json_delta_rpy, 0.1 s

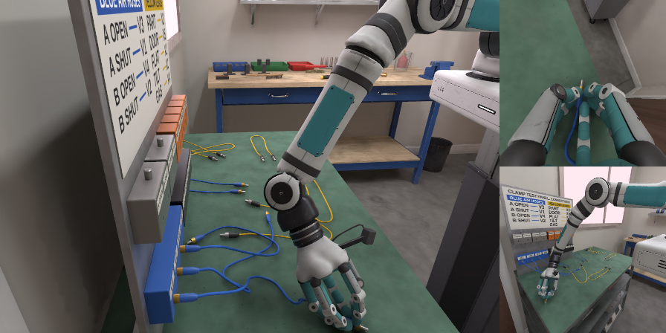R 484 397 21, -45 49 -75, 86 48 -20, 15, tips 0 -14 147, 15 -5 147, 9 12 147, -7 15 148, -15 -9 147. Base. Camera 662 797 520, 0 -90 -45, -100 -1 1

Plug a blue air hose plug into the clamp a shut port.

{"arm": {"grip": 0.00, "thumb": {"thumb_x": 0.0, "thumb_y": 8.5, "thumb_z": -5.7}, "index": {"index_x": -11.3, "index_y": 4.0, "index_z": -8.7}, "middle": {"middle_x": -7.2, "middle_y": -9.4, "middle_z": -9.2}, "ring": {"ring_x": 7.0, "ring_y": -9.5, "ring_z": -9.2}, "little": {"little_x": 11.8, "little_y": 4.2, "little_z": -9.1}}, "base": {"forward": -0.2, "left": 0.0, "turn_left": 0.0}}
